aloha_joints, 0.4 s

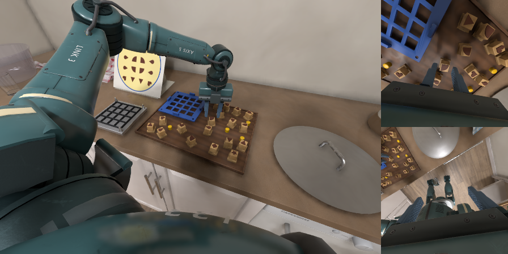R joints 161 28 -115 85 -30 109 -127, 323 -140 1361, 0 0 -100, 0 -100 0, 110. L joints 112 42 -124 89 -72 72 -109, 510 253 975, -1 0 -100, 52 -85 0, 36. Torso joints 415. Base. Head 37 44. Camera 95 49 1346, 57 43 -70, 60 -80 0
[1.960, 0.726, -2.171, 1.562, -1.262, 1.258, -1.899, 0.32, 2.814, 0.482, -2.016, 1.487, -0.532, 1.903, -2.211, 1.00, 0.415, 0.000, 0.000, 0.000, 0.641, 0.773]

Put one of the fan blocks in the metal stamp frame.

[1.924, 0.726, -2.181, 1.581, -1.295, 1.206, -1.858, 0.32, 2.814, 0.482, -2.016, 1.487, -0.532, 1.903, -2.211, 1.00, 0.415, 0.000, 0.000, 0.000, 0.641, 0.773]
